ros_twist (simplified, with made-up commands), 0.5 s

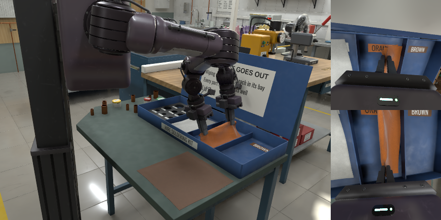R 460 55 68, 29 -10 -95, 35 -92 20, 3. L 618 115 70, 15 -17 -97, 34 -91 21, 7. Base. Camera 8 -845 562, 28 89 -37, 96 -29 3

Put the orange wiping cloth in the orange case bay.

right_twist: {linear: {x: -0.013, y: 0.033, z: -0.042}, angular: {x: 0.00, y: 0.00, z: 0.00}}
right_gripper: {position: 0.000}
left_twist: {linear: {x: -0.012, y: 0.034, z: -0.044}, angular: {x: 0.00, y: 0.00, z: 0.00}}
left_gripper: {position: 0.006}
cmd_vel: {linear: {x: 0.000, y: 0.000}, angular: {z: 0.000}}
